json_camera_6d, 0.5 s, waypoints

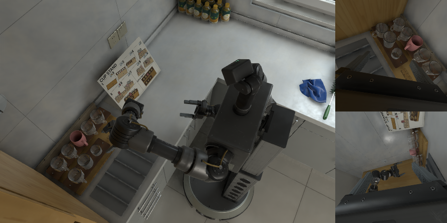R 94 -17 1465, -99 -11 -11, -15 60 79, 110. L -323 156 1344, -64 55 54, -31 -82 48, 110. Base. Camera 1468, -5 -49 -87
{"right": {"position": [0.094, -0.017, 1.465], "rotation": [0.016, -0.794, 0.608, -0.153, 0.599, 0.786], "gripper": 0.110}, "left": {"position": [-0.323, 0.156, 1.344], "rotation": [-0.704, -0.138, -0.697, -0.311, -0.822, 0.477], "gripper": 0.110}, "base": [0.000, 0.000, 0.000]}

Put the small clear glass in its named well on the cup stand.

{"done": true}
